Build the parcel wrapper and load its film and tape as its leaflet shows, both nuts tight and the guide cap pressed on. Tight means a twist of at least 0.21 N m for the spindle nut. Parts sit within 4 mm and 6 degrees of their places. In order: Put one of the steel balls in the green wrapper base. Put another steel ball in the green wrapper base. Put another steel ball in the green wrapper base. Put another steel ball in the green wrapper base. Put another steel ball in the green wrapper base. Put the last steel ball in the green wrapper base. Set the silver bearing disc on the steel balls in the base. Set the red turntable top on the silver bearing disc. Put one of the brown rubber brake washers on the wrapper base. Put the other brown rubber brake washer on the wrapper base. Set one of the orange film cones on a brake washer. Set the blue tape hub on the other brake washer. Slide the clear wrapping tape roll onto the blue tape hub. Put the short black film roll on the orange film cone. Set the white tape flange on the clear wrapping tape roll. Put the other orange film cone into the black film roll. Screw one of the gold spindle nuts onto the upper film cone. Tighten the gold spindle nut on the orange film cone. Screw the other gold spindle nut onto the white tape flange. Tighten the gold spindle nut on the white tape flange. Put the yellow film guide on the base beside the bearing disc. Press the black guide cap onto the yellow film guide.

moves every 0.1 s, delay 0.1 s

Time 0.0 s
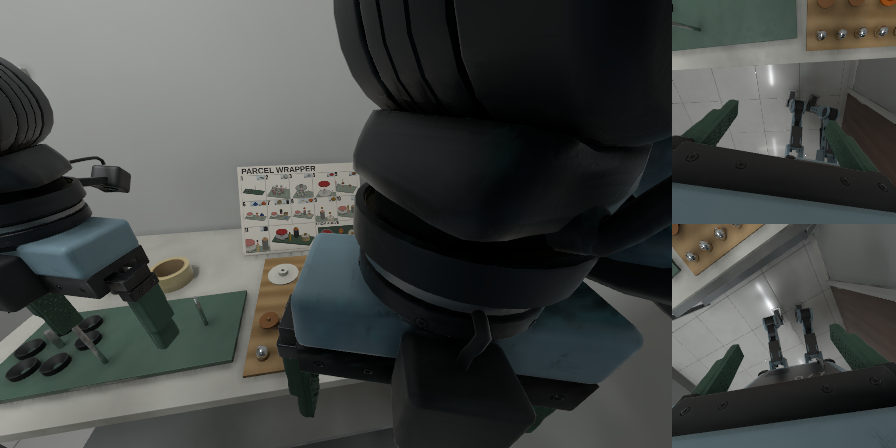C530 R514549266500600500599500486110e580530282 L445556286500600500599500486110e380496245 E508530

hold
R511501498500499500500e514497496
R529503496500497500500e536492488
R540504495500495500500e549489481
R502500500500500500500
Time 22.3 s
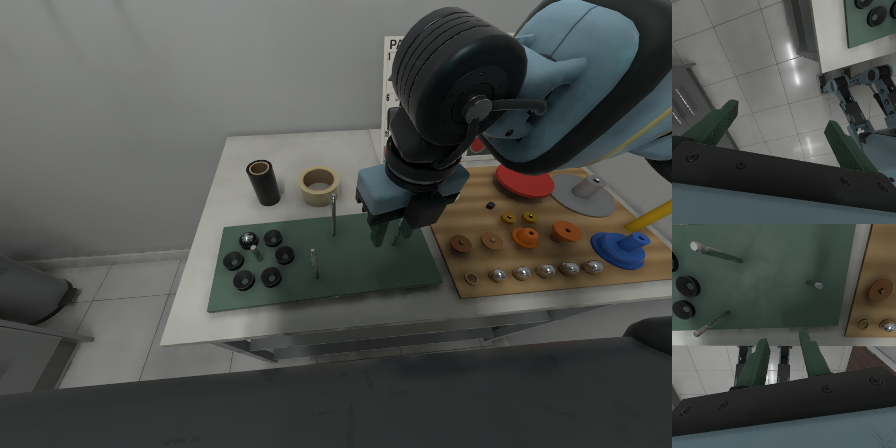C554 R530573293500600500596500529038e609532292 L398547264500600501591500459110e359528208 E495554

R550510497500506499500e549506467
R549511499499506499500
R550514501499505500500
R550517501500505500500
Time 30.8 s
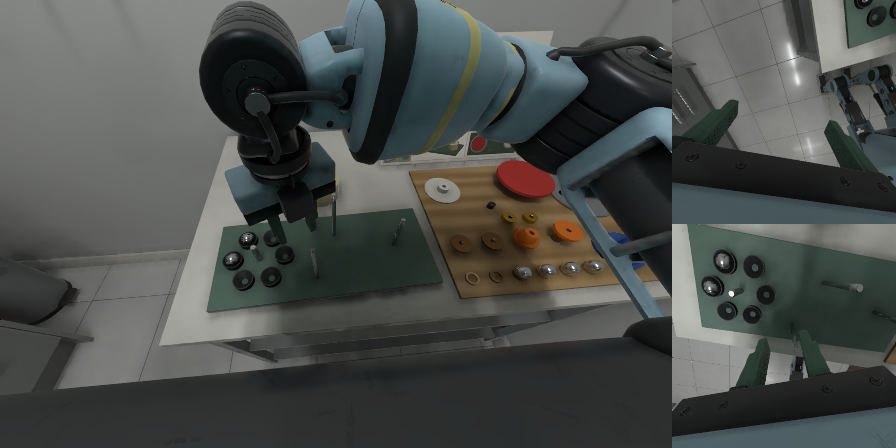C554 R494572296500600501589500546038e570529303 L398546264500600501591500459110e359528208 E495554

R550501495499508499500
R550501495499508499500e549502492
R550501495499508499500e550499488
R550501494500508500500
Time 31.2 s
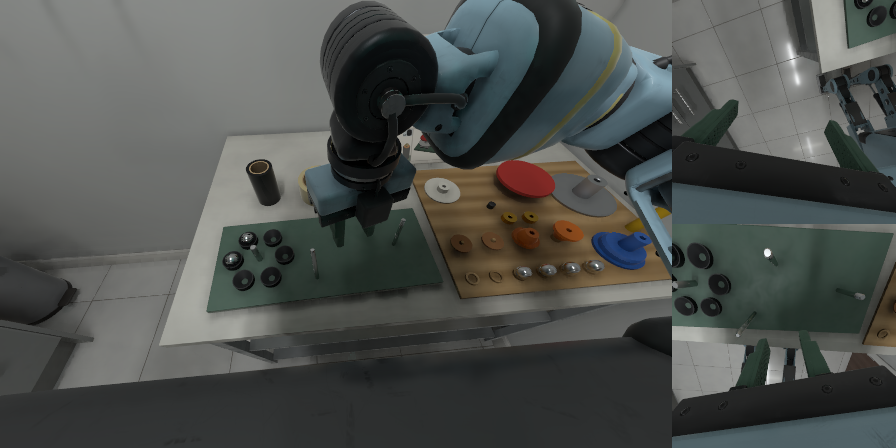C555 R515572294500600500593500536038e591530300 L398547264500600501591500459110e359528208 E495554

R550503495500508500500
R551505497499507499500
R550505500499506499500
R549506501500505499500
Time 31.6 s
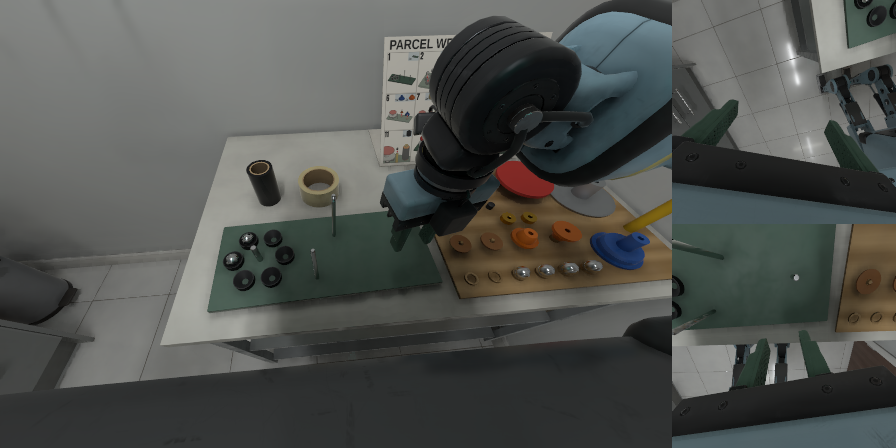C554 R537574293500600500597500526038e613533290 L398547264500600501591500459110e359528209 E495554

R548508501500505500500e543506466
R547510501500504500500e542506462
R548510502500504499500e539507460
R549510502500504499500e537506456
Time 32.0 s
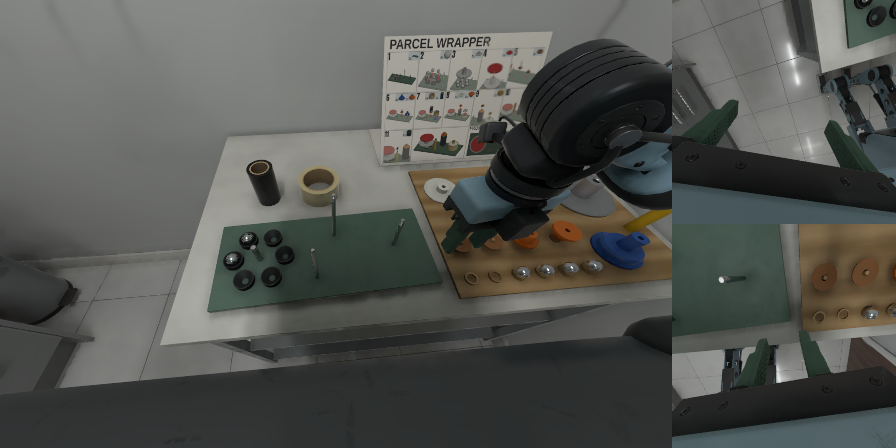C554 R558578293500600500598500519038e632536274 L398547264500600501591500459110e359528209 E495554

R549511501499505500500
R548509501500505500500
R547509501500504499500
R546511501500504499500
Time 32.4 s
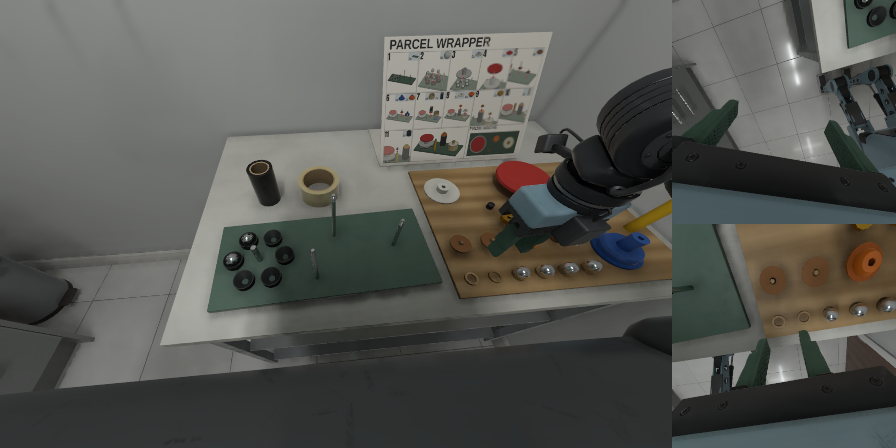C554 R579582294500600500599500513038e644539254 L398547264500600501591500459110e359528209 E495554

R543518501500504500500
R538526500500504500500
R525536500
R513542500
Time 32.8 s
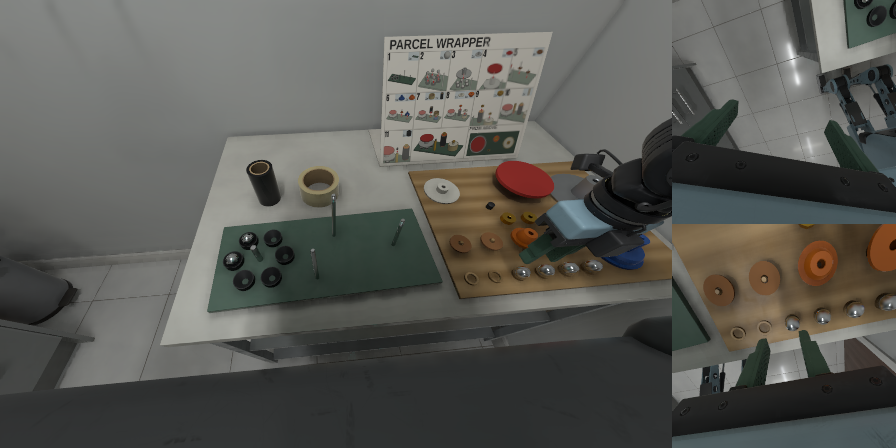C554 R595593294500600499600500508038e649540239 L398547264500600501591500459110e359528209 E495554

R505536500
R501525500
R499512500
hold
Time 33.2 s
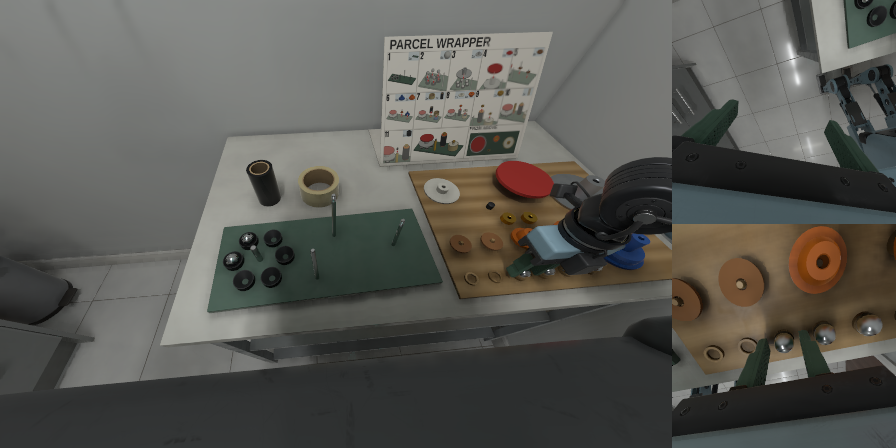C554 R596605294500600499600500508038e649542239 L398547264500600501591500459110e359528208 E495554

R500500499
hold
R500500500500500500495
hold
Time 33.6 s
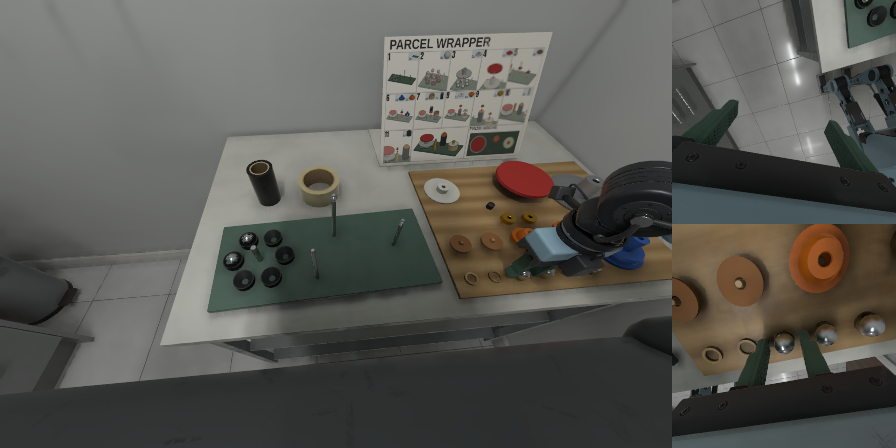C554 R596605294500600500600500508033e649542238 L398547264500600501591500459110e359528209 E495554

R500500500500500500495
hold
R500500500500500500495
hold
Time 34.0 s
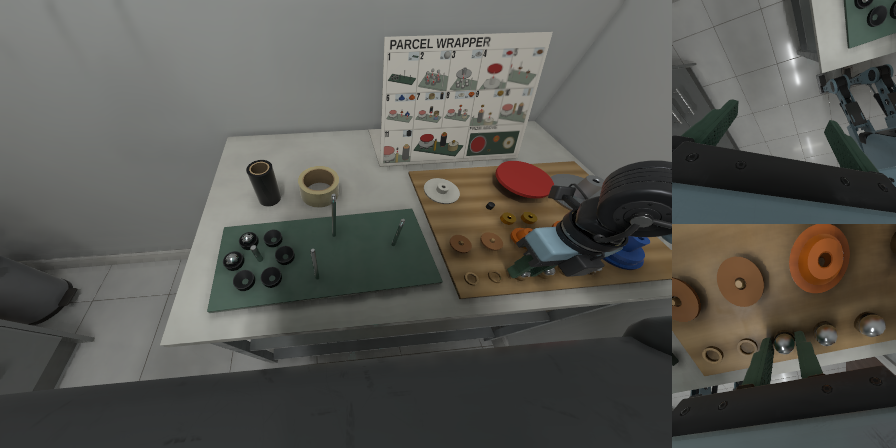C554 R596605294500600500600500508024e649542238 L398547264500600501591500459110e359528209 E495554

R500500500500500500495
hold
R500500500500500500495
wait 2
R500487500
R498473500
R489464500
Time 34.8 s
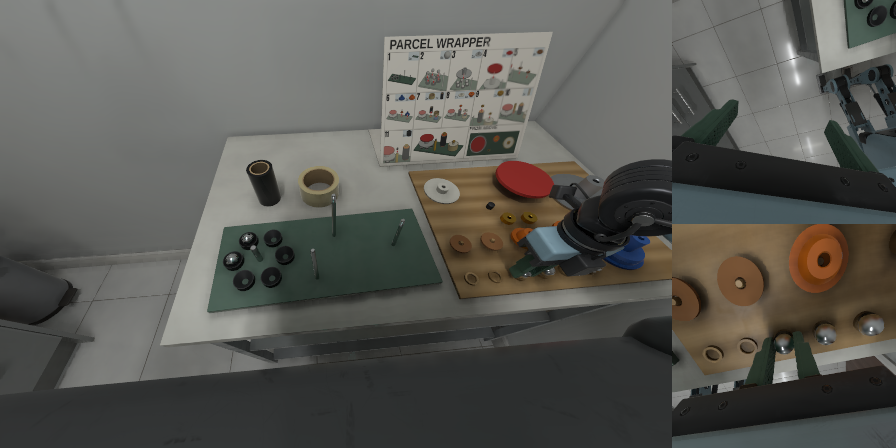C554 R596601294500600500600500508024e649541238 L398547264500600500591500459110e359528208 E495554

R478462501500498500500
R465469501500496499500e492496532
R455479499500496500500e486496542
R451484499500496500500e481496547
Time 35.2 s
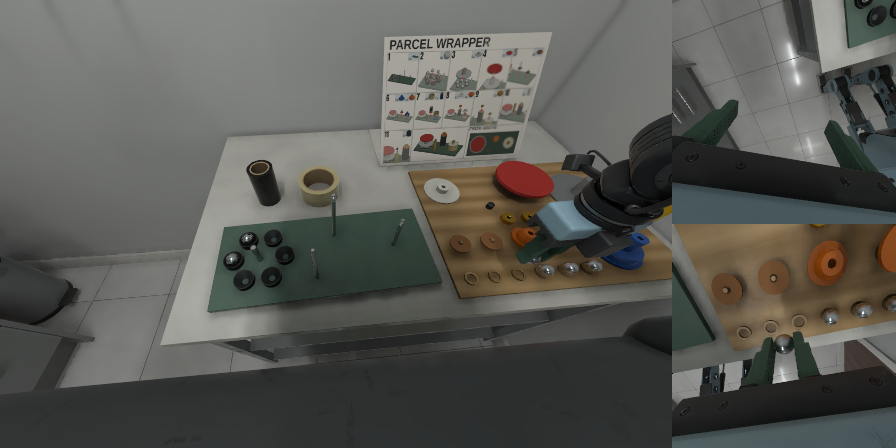C554 R584588294500600500599500511024e645540251 L398547264500600501591501459110e359529209 E495554

R451484498499495500500
R451483499500495500500
R451485499500495501500
R451485500500495501500
